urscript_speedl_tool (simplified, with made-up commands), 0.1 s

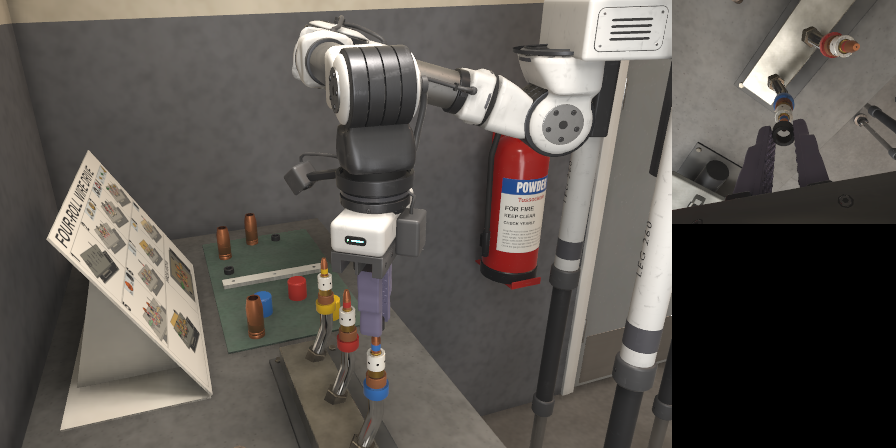R 30 290 462, 0 100 0, 35 0 94, 18. Base. Camera 494, -1 38 92, 100 3 0

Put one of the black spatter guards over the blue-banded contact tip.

speedl(in_tool([-0.001, 0.001, 0.059, 0.00, 0.00, 0.00]), a=5)
rq_move(230)
set_base([0.000, 0.000, 0.00])
